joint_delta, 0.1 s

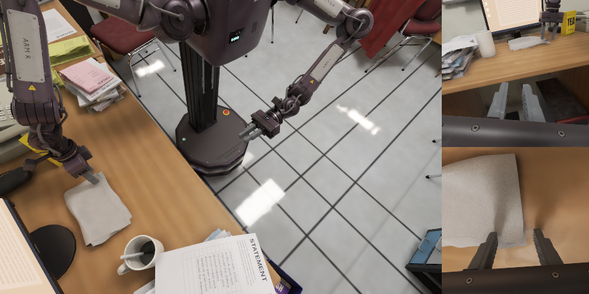R joints 36 130 -97 103 -20 24 -13, 132 -648 29, 21 0 -98, -98 0 -21, 51. L joints 77 26 -126 103 24 18 -129, 359 -158 80, -9 -99 -14, -96 12 -25, 19. Torso joints 629. Camera 577 -499 712, -33 34 -88, 64 77 6

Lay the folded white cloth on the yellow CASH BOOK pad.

R503486492494506493502500 L500501500500500500500500
